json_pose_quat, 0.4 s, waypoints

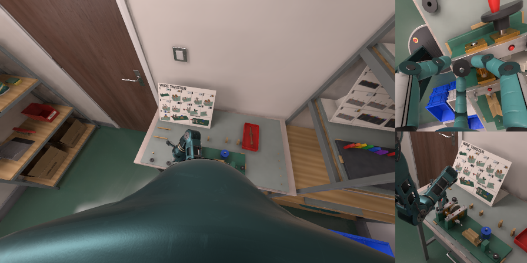R 355 112 123, 0 1 -100, 51 -86 0, 37, tips 0 -27 152, 24 14 153, -23 13 153. Base. Camera 96 4 919, 50 3 -87, 7 -100 0
{"arm": {"position": [0.355, 0.112, 0.123], "rotation": [0.003, -0.964, -0.266, -0.001], "gripper": 0.037, "thumb": [0.000, -0.027, 0.152], "index": [0.024, 0.014, 0.153], "middle": [-0.023, 0.013, 0.153]}, "base": [0.000, 0.000, 0.000]}

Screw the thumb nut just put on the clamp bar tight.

{"arm": {"rotation": [0.002, -0.964, -0.265, -0.001], "gripper": 0.023, "thumb": [0.000, -0.020, 0.152], "index": [0.018, 0.010, 0.152], "middle": [-0.017, 0.010, 0.152]}}
